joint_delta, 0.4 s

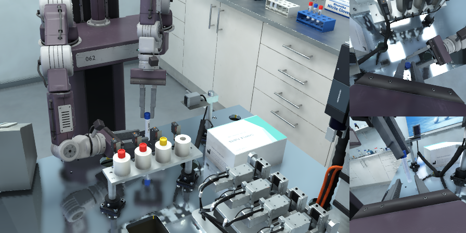R joints 17 95 64 64 87 19, 415 -54 63, -11 97 -20, 99 12 -1, 44. L joints -31 36 123 -17 -1 18, 417 -27 144, 32 -20 -93, -51 -86 0, 19. Torso joints 730. Camera 1456 -546 840, -73 44 -52, 49 87 3

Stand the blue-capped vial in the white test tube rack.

R502498499497502502500 L501500498483502515481
